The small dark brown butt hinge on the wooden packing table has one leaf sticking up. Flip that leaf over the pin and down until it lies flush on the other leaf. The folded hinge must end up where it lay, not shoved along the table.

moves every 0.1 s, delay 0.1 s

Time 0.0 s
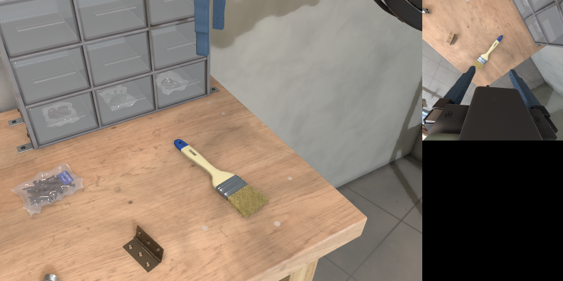C540 R506571397500600500525500597080e569540369

hold
R498503494499497501500e503499498
R494509485498493502500e509494495
R491516476496488505500e515489492
R488521468494483508500e519484491
R485527461493480510500e522491490
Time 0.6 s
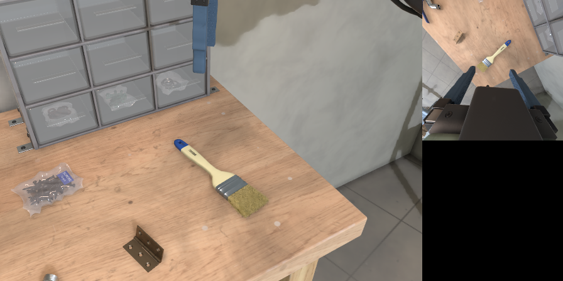C540 R503576389495600495512506599080e572537367

R483532456493478513500e520506490
R482536456492477516500
R481537458492476518500
R481539462493477519500
R481543465494478521500
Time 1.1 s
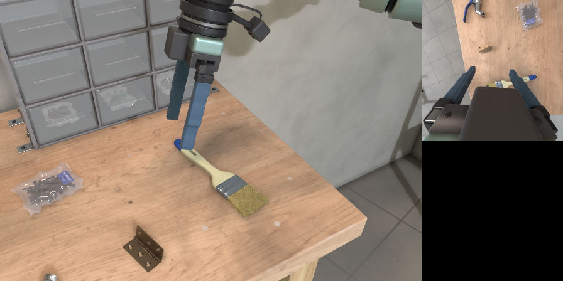C540 R494595365475593474466516593080e582541362

R483543472495480521500
R486540479495483520500
R488533485496486517500
R491527490498489514500
R494520493499492511500
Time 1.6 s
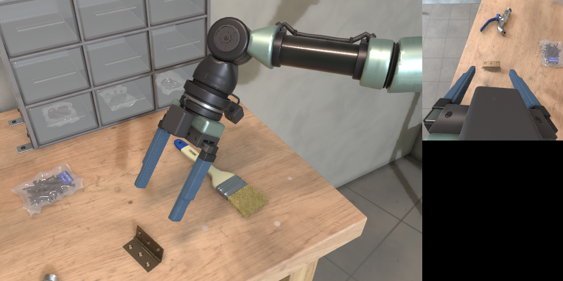C540 R486616353457578456434506575080e587560362

R497514495499495508500
R498507497
R499503500
hold
hold
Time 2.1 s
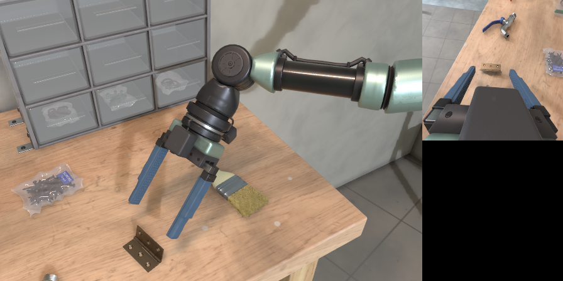C540 R485621351452574452429500571080e588568364

R500501499
R498506497
R497513495
R497516494
R497517495e497505503
R497514496e497504502
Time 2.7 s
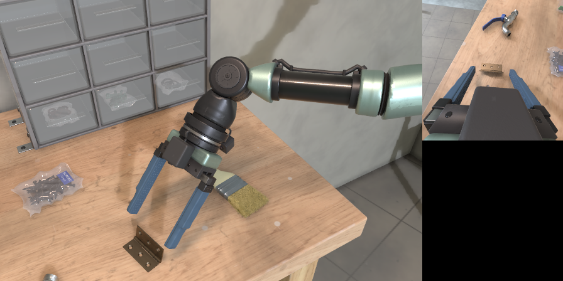C540 R484626349452574452429500571080e588570365

R498511497e498504502
R499507498e499504502
Re500501501
R500501500
hold
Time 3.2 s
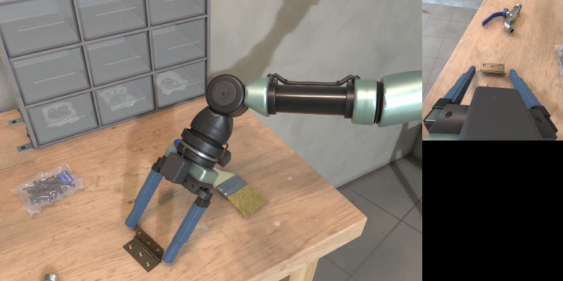C540 R483631348452574452429500571080e587572366

hold
R500500500500500501473
hold
hold
hold
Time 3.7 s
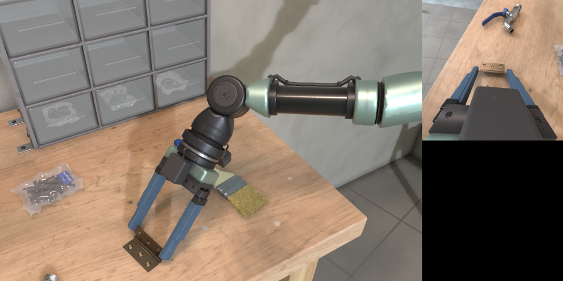C540 R483631348452573452429499571064e587572366

R500500500500500499500
R500500499503499496500
R499500498507499492500
R498500498510500489500
R498500498512500488500
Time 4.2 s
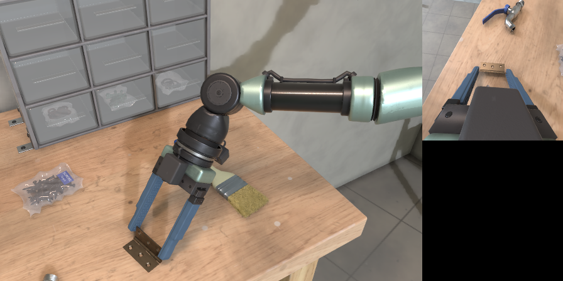C540 R483631347455577454429500570063e584570366

R498500499513500487500
R498500499513500487500
R498501499513500487500
R498501499513500487500
R499501499511500489500
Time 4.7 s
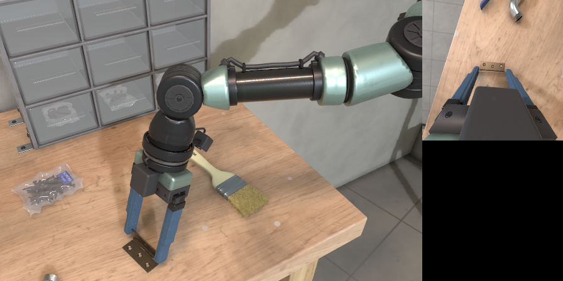C540 R482631346478595478429500570063e570563371

R499501499507500492514
R500500499503500496500
R500500499501500499500
hold
R500499499
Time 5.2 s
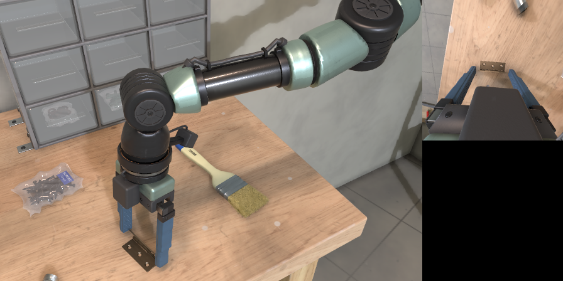C540 R481631346490599490429500571077e557559380

R501495499
R502491500
R502491501
R501494501
R500497500
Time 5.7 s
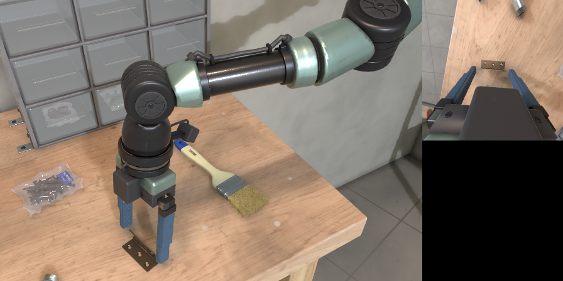C540 R482628346490599490429500570077e559558378

hold
hold
R500500500500500500460
R500500500500500500460
R500500500500500500460
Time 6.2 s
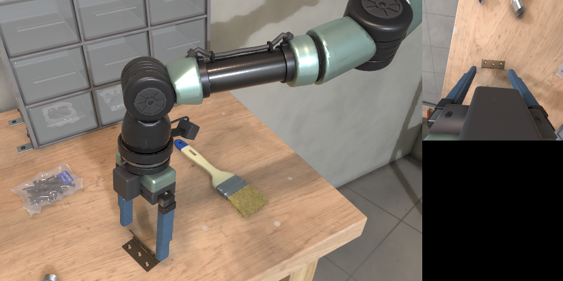C540 R482628346490599490429500570068e559558378

R500500500500500500470
hold
hold
hold
hold
R497503499
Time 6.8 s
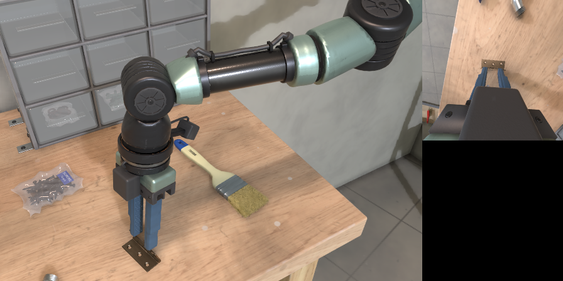C540 R482628346490599490429500570024e559558378

R495506497499500501500
R495505497498500502500
R496504497498500502500
R496505497498500501500
R496506497498500501500
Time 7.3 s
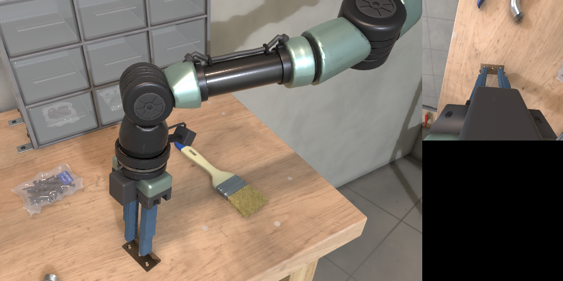C540 R479629345488598488429500570024e557558379

R497507497
R498506497499499501500
R498506498499500502500
R498508498
hold
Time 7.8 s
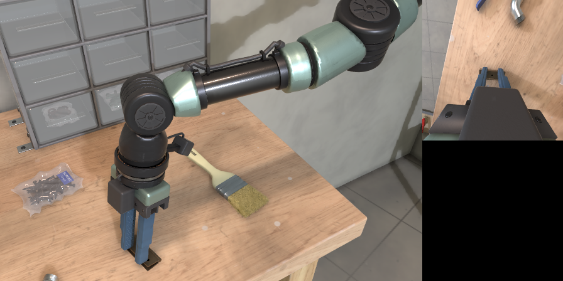C540 R478633343485598485429500570024e557560381

hold
R500497500
R501489501
R502477502e509490488
R504469504500500500540e511485485
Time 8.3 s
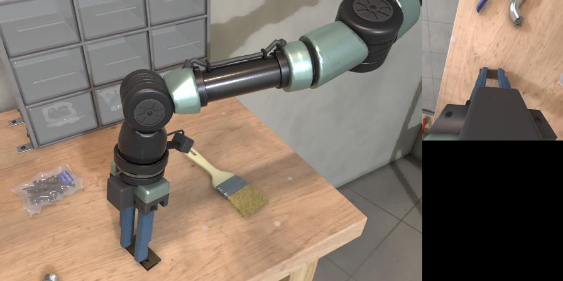C540 R478630344485598486429500570024e557559380

R507465507500500500540e514484483
R509465509500500500540
R509470509500500500533
R508477508
R506484506
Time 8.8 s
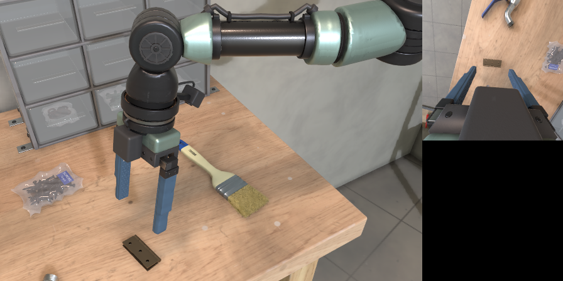C540 R482612348485598485429500570080e565552371

R503491504
hold
hold
R500500500
hold
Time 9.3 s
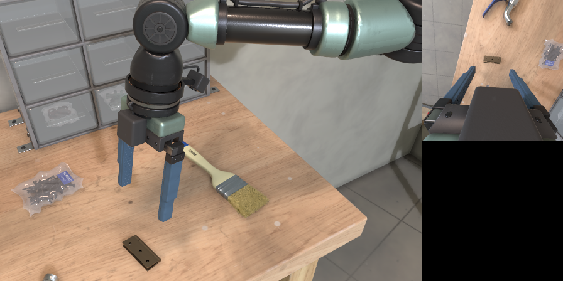C540 R483609349485598485429500570080e567550370

hold
hold
hold
hold
hold
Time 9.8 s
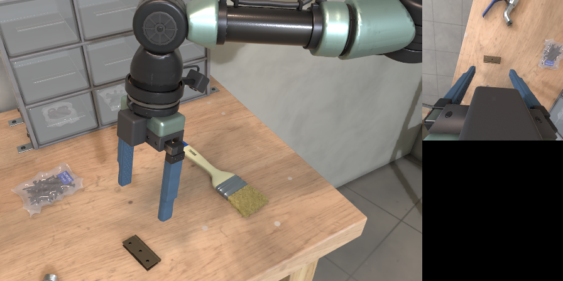C540 R483609349485598485429500570080e567550370

done
